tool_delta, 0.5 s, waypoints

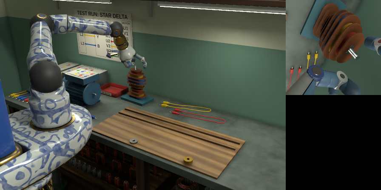R -64 495 1504, 28 89 37, 55 -46 69, 85, tips 0 28 101, 54 31 147, -54 30 147. Base. Camera 693, -1 39 92, 100 3 0

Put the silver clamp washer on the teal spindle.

R499499499500500500498t500482528i505503501m495503501 B500500500
